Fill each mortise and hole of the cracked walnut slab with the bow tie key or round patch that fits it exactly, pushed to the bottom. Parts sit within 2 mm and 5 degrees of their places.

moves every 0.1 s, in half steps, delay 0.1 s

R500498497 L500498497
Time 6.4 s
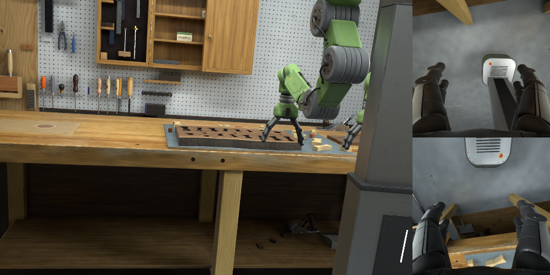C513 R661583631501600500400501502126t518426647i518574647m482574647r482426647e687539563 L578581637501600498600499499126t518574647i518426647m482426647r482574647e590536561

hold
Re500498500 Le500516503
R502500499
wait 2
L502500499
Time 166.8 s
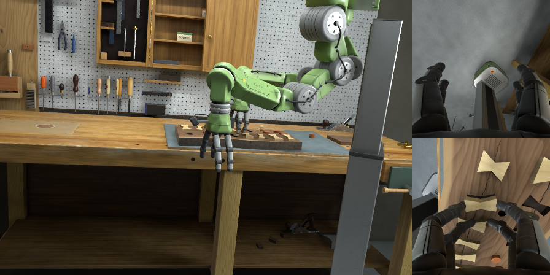C513 R541592716502600499460502592051t518466647i518533647m482520645r482480645e612522688 L510582544502600501467499595126t518574647i518426647m482426647r482574647e578535582

Rt500506499i500491499m500504501r500496501
hold
hold
R502498499t500507499i500488498m500499500r500501500
R502498499t500508498i500487497m500497499r500503499
hold
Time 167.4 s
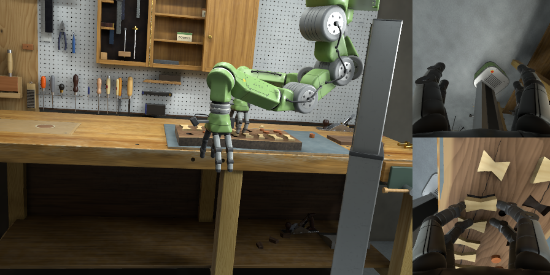C513 R541592716502600499460502592052t518466647i518534647m482523646r482477645e612522688 L510582544502600501467499595126t518574647i518426647m482426647r482574647e578535582

Ri500488498
Ri500488498
Rt500509499i500487498m500499500r500501500
R500500500
R500500500500502500500
R501504502i500488497m500501500r500499500
R501510502t500507499i500490498m500502501r500498501
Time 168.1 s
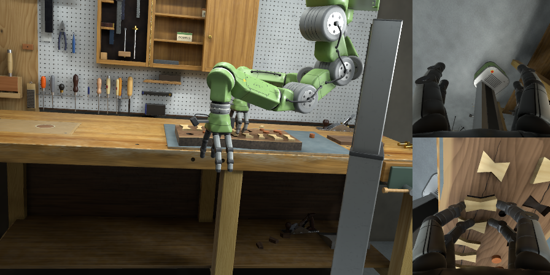C513 R541592716502600499461502592051t518466647i518533647m482520645r482480644e612522688 L510582544502600501467499595126t518574647i518426647m482426647r482574647e578535582

R501512502t500506499i500491499m500503501r500497501
R502512499m500503501r500497501
R503508500
Rt500507499i500490498m500500499r500499500
Ri500489497m500499499r500501499
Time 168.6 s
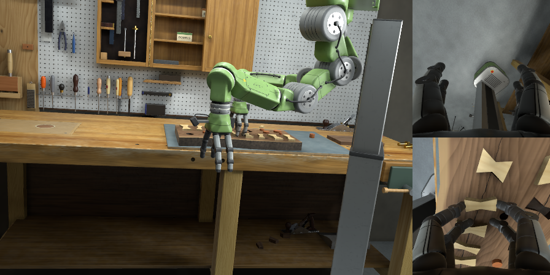C513 R541595716502600499461502592052t518466647i518533647m482523646r482476646e612523688 L510582544502600501467499595126t518574647i518426647m482426647r482574647e578535582

Rt500508498i500488497m500498499r500502499
Ri500489498
R503502500t500504499i500495499
R503504500t500500501i500500501m500501500r500499500
R503504500t500499500i500501500m500502500r500497500
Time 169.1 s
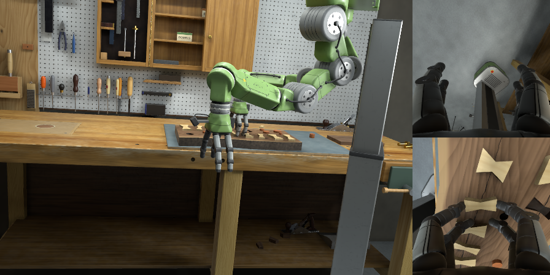C513 R541595716502600499461502592053t518465647i518534647m482522645r482478645e612524688 L510582544502600501467499595126t518574647i518426647m482426647r482574647e578535582

Rt500498500i500502500m500503500r500496501e500508500
Ri500503500m500504500r500496500
Rt500497500i500505501m500505501r500495501
Rt500492500i500511500m500515501r500486501
Rt500494499i500513500m500514501r500486501
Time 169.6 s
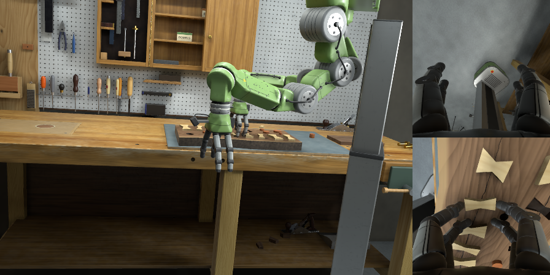C513 R541595716502600499461501592057t518461647i518535646m482527645r482472645e612524688 L510582544502600501467499595126t518574647i518426647m482426647r482574647e578535582

Rt500498500i500513500m500511501
Rt500502500i500510500
R503496500
R503488500i500504500m500501500
R503478500i500497500m500501500
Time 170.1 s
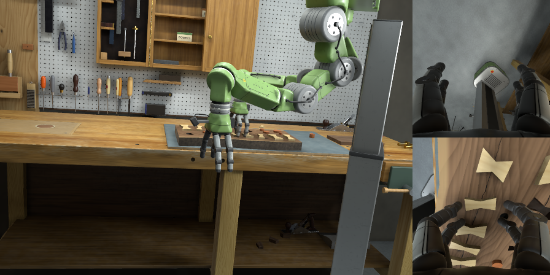C513 R541595716502600499461502592075t518458647i518549646m482540647r482460646e612524688 L510583544502600501467499595126t518574647i518426647m482426647r482574647e578535582

R503474500t500501500i500499500m500499500r500501500
R504474507500498500500t500507500i500493500m500493500r500507500
R510476518500496500500t500512500i500489500m500488500r500512500
R518482540500490500500t500512500i500487500m500488500r500512500
R529488565500486500500t500511500i500488500m500489500r500511500
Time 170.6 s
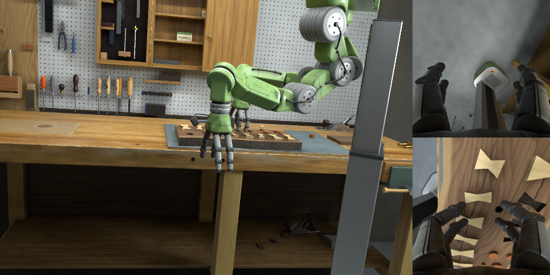C513 R543588720502600499457502590053t518469647i518538646m482531647r482469646e613522689 L510582544502600501467499595126t518574647i518426647m482426647r482574647e578535582

R539494588500480500500t500506500i500488500m500495500r500504500
R547498610500476500500t500501500i500496500m500499500
R552498619500474500500t500505499i500495499m500493499r500506499
R552498619502472499500t500501500i500497500m500498500r500502500
R552498619503472500500i500496500
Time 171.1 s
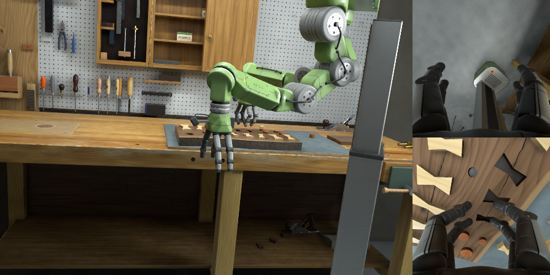C513 R555587748502600498438502579035t518477646i518528646m482523646r482477646e611523698 L510582544502600501467499595126t518574647i518426647m482426647r482574647e578535582

R553500620503474500500i500496500
R553498620503474500500i500497500
R553498620502472499500
R553498620502472499500
R552498619503472500500
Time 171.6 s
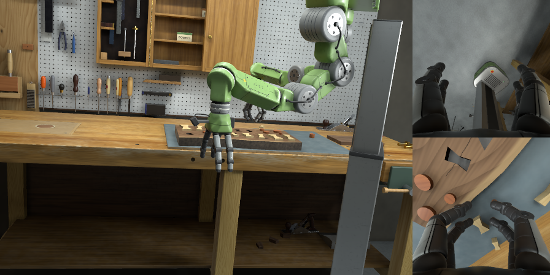C513 R570587781502600498420503561032t518476647i518524646m482524647r482476646e608522717 L510582544502600501467499595126t518574647i518426647m482426647r482574647e578535582

R553500618503474500500
R553504618503474500500
R550508607504476502500
R544512594504478502500
R530514569504484499500
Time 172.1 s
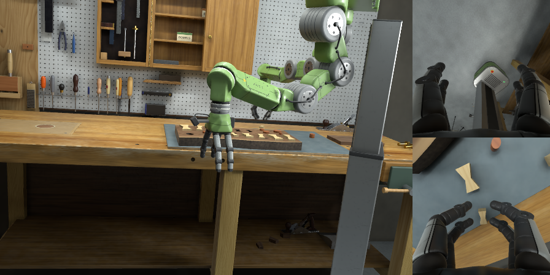C513 R584590811502600499409502540032t518476647i518524646m482524647r482476646e608516741 L511582545502600501467499595126t518574647i518426647m482426647r482574647e578535582

R518514543504490499500
R508510519503494500500
hold
hold
R500498497
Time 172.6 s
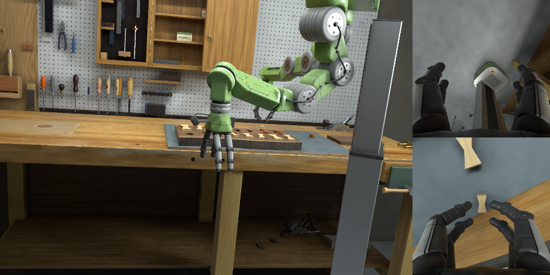C513 R587592817502600500407502536032t518476647i518524646m482524647r482476646e608514747 L511582545502600501467499595126t518574647i518426647m482426647r482574647e578535582

Re501528492
Re501528492
hold
hold
hold
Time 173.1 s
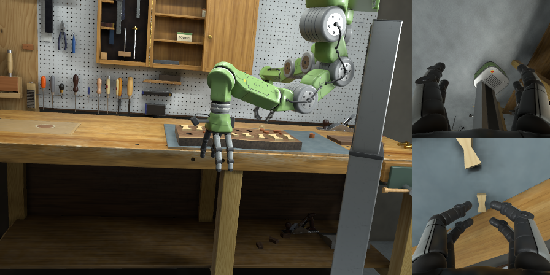C513 R587592817502600500407502536032t518476647i518524646m482524647r482476646e609516746 L511582545502600501467499595126t518574647i518426647m482426647r482574647e578535582

hold
hold
R500496494
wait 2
R502518499e497488505
R502536499
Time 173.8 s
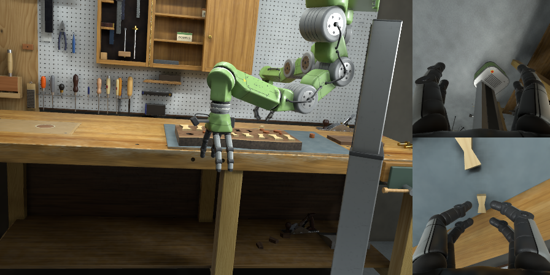C513 R587592817502600500407502536032t518476647i518524646m482524647r482476646e609517746 L511582545502600501467499595126t518574647i518426647m482426647r482574647e578535582

R502540499
R502534499t500502500i500498501m500498500r500502501
R502524499t500504499i500497499m500496499r500503499
R500514497t500507498i500491498m500491498r500509498
R500508497t500504500i500496500m500496500r500504500
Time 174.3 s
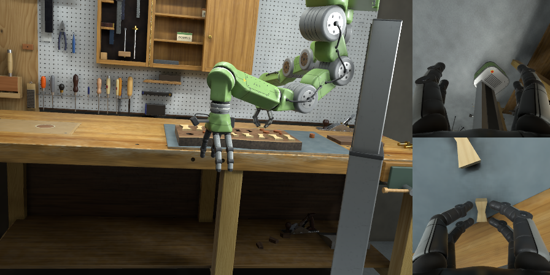C513 R587602817502600500407502536024t518480646i518520646m482520646r482480646e608516749 L511582545502600501467499595126t518574647i518426647m482426647r482574647e578535582

R502504499t500503501i500493501m500497501r500507501
R502500499t500503501i500498501m500502501r500497501
Rt500505500i500496500
Rt500502499m500496499r500504499
Rt500505498i500492497m500491497r500510497
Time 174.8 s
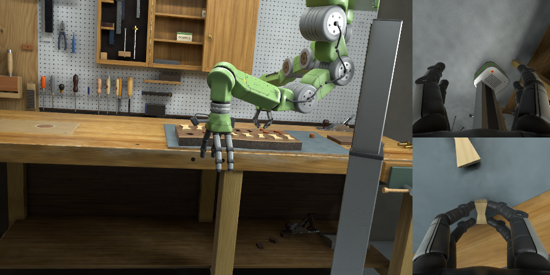C513 R587603817502600500407502536017t518484647i518517647m482519646r482481646e608516749 L511582545502600501467499595126t518574647i518426647m482426647r482574647e578535582

R500494497t500504498
R500486497m500494498r500506498
R500468497t500505498i500492497m500493498r500507498
R500452497t500506498i500491497m500492498r500509498
R502442496t500507497m500491497r500509497
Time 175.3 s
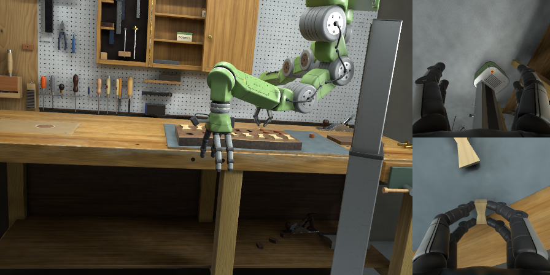C513 R587599817502600500407502536016t518484646i518516646m482517646r482484646e608516748 L510582545502600501467499595126t518574647i518426647m482426647r482574647e578535582

R502444496t500508497i500489496m500490496r500511496
R502464496i500488496m500488496r500512496
Rt500508497i500487495
R502498499
hold
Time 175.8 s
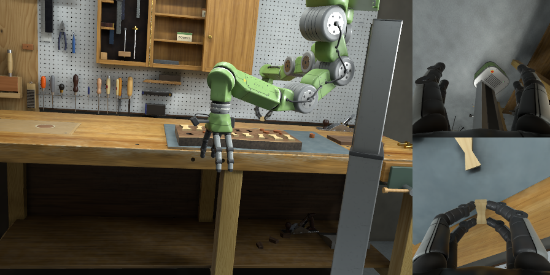C513 R587590817502600500407502536015t518484646i518515646m482517646r482484646e608514746 L511582545502600501467499595126t518574647i518426647m482426647r482574647e578535582

R500498494
R493492477500494500500
R485486455500486500500
R477484430500478500500
R469488408500472500500
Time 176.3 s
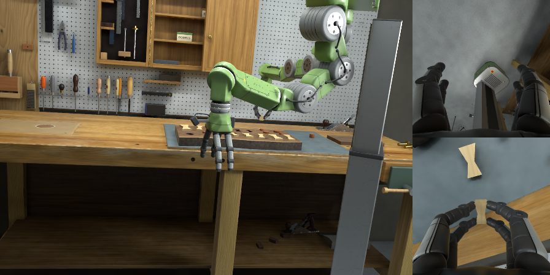C513 R584588811502600500404502529015t518484646i518515646m482517646r482484646e608516741 L511582545502600501467500595126t518574647i518426647m482426647r482574647e578535582

R462492391500468500500
R458496383499464498500
R457498379497462500500
R456500377497462500500
R454504379497462500500
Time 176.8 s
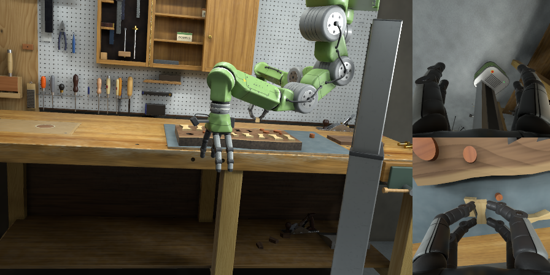C513 R572586778502600502400502494015t518484646i518515646m482517646r482484646e610527712 L510582544502600501467499595126t518574647i518426647m482426647r482574647e578535582

R455506380497462500500
R460508392497466500500e515518440
R469510411497472500500
R477510436497480500500
R487510461497486500500
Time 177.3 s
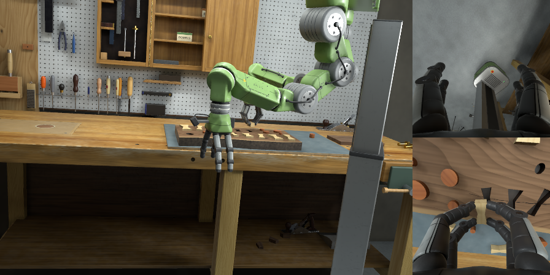C513 R562589753502600502406503466015t518484646i518515646m482517646r482484646e613530697 L510582544502600501467499595126t518574647i518426647m482426647r482574647e578535582

R496506483
hold
R502500499
hold
hold
hold
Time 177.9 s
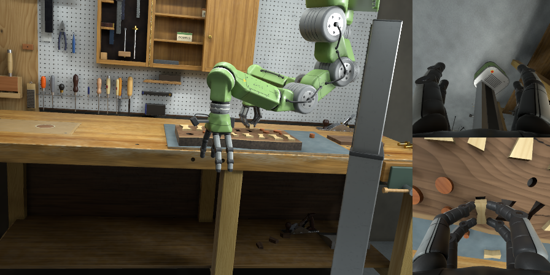C513 R561590750502600501407502463015t518484646i518515646m482517646r482484646e614531696 L510582544502600501467499595126t518574647i518426647m482426647r482574647e578535582

R504500502
hold
R501500502r500513495
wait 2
R503508500e502492499
R504516499
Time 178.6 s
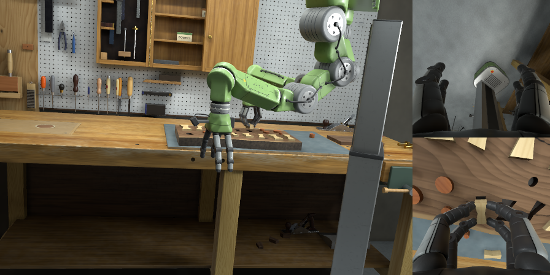C513 R561590751502600501407502463015t518484646i518515646m482517646r482484646e613530696 L510582544502600501467499595126t518574647i518426647m482426647r482574647e578535582

R503516500
R502512499501500502500
R502512499
R502512499
hold
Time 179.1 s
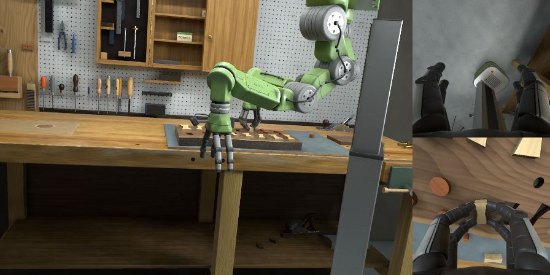C513 R561594751501600502407502463015t518484646i518515646m482517646r482484646e614531696 L510582544502600501467499595126t518574647i518426647m482426647r482574647e578535582

hold
hold
R503502500t500504499i500494498m500494498r500506498
R503504500t500499500i500499500m500499500r500501500
Ri500501500m500501500r500499500
Rt500499500i500502500m500502500r500499500
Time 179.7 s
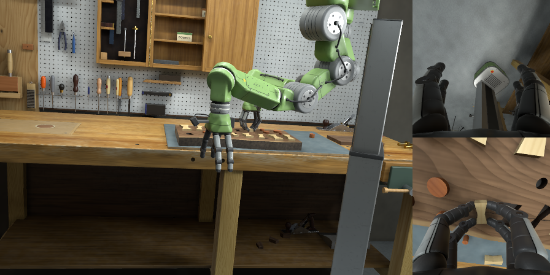C513 R561595751501600502407502464017t518483647i518516646m482517647r482483647e614531696 L510582544502600501467499595126t518574647i518426647m482426647r482574647e578535582

Rt500498500i500502500m500502500r500498500
Rt500497500i500503500m500503500r500497500
Rt500494500i500507500m500505500r500495500
Rt500494500i500508500
Ri500507500r500497500
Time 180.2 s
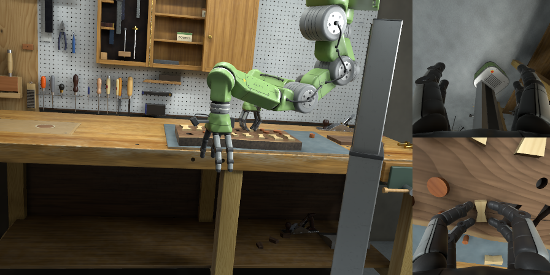C513 R562595751501600502407502464029t518477647i518522646m482522646r482478647e614531696 L510582544502600501467499595126t518574647i518426647m482426647r482574647e578535582

Rt500499500i500505500
R502492499i500502501
R502484499m500501500r500499500
R501478502i500498500
R503474503t500497500i500501500m500504500r500496500
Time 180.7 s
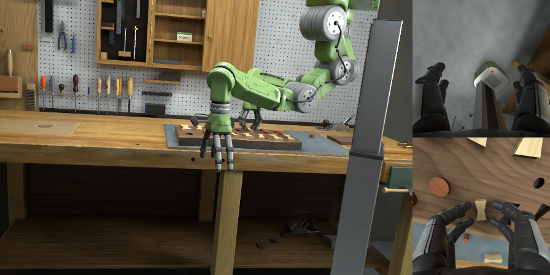C513 R561593751501600502407502464035t518476647i518526647m482524646r482477647e614531696 L510582544502600501467499595126t518574647i518426647m482426647r482574647e578535582

R506474508500504500500t500496500i500502500r500496500
R513478518500506500500
R524484537500512500500r500498500
R532488556500520500500
R542492577500526500500
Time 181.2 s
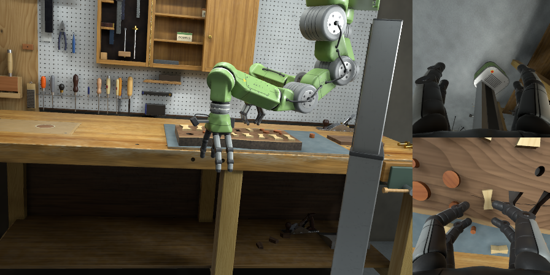C513 R566587758501600502404502473040t518472647i518528647m482528647r482472647e613528699 L510582544502600501467499595126t518574647i518426647m482426647r482574647e578535582

R550496592500530500500
R552502598500532500500
R551508596500532500500
R547512586502530499500
R541514570502524499500
